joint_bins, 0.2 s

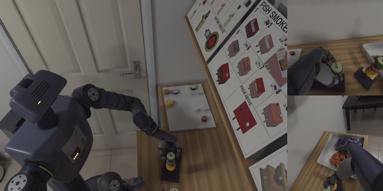R joints 95 48 -79 127 -125 96 -21, 540 -147 1177, 57 51 -64, 44 -85 -28, 96, tips 15 -12 123, 21 106 124, 4 106 125, -13 107 122, -28 104 102. L joints 30 36 -32 134 23 -92 89, 497 130 1033, 25 -51 -82, -89 -46 0, 31, tips 15 -15 124, 15 -78 125, 6 -44 66, -10 -41 59, -22 -41 53. Torso joints 739. Base. Camera 594 -372 1967, -25 65 -72, 96 28 -8

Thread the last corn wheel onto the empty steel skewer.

128 128 128 128 128 128 128 255 128 128 128 128 128 128 128 128 128 128 128 128 128 128 128 128 128 128 128 128 128 128 92 128 129 128 128 127 128 128 127 131 127 128 130 129 129 131 128 128 128 128
